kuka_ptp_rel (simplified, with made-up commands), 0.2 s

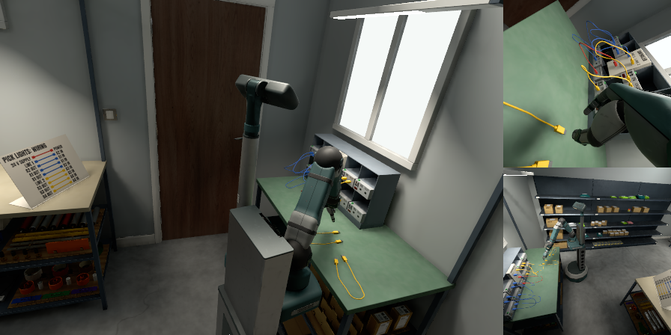R joints -32 26 117 -10 -29, 544 300 120, 35 -13 -93, 57 82 10, 21, tips 15 21 125, 15 73 126, 7 43 74. Torso joints 637. Base. Camera -455 -565 918, 44 80 -41, 89 -44 10

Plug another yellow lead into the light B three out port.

PTP_REL {A1 -1.52, A2 0.35, A3 4.53, A4 -10.78, A5 -14.74}
GRIP(21.3)
